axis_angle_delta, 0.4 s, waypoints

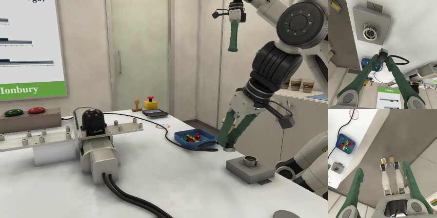R 428 68 361, 0 0 -100, 0 -100 0, 124. L 399 546 98, 39 -32 -87, 64 77 1, 24. Camera 360 1154 330, 35 -91 -24, -93 -36 -1

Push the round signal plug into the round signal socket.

right position: 0.0 0.0 0.0
left position: -3.2 -2.9 -0.3; rotation: -0.01 0.00 -1.00 17.2; gripper: 1.2
